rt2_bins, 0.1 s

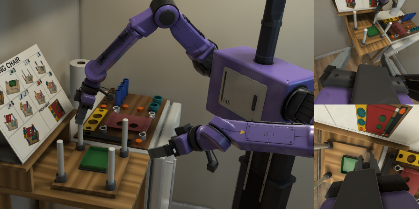R 532 -434 1010, 29 -11 -95, -36 -93 0, 21. L 475 45 1139, 20 -79 -58, -97 -24 0, 94. Base. Camera 1059 784 1735, -53 -72 -44, -82 56 7

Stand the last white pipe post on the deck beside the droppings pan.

0 128 128 129 128 128 128 203 128 128 128 128 128 128 0 128 128 128
